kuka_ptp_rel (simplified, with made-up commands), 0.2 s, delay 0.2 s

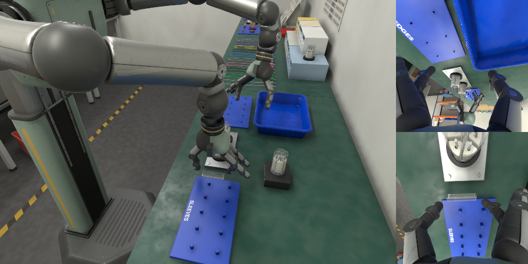R joints 95 26 -112 90 -67 6 151, 559 -125 47, 0 7 -100, 100 5 0, 77, tips 0 -48 145, 23 98 133, 0 47 147, -23 101 131. L joints 97 25 -115 55 -71 39 -80, 643 202 106, -15 -34 -93, 92 -39 0, 105, tips 0 62 145, 23 -102 129, 0 -61 147, -23 -102 129. Torso joints 717. Base. Camera 664 -664 568, -21 79 -58, 97 24 -3

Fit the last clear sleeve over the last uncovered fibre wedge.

R: PTP_REL {A1 -0.04, A2 -0.06, A3 0.02, A4 0.19, A5 0.03, A6 -0.43, A7 0.45}
R: GRIP(77.2)
L: GRIP(106.0)
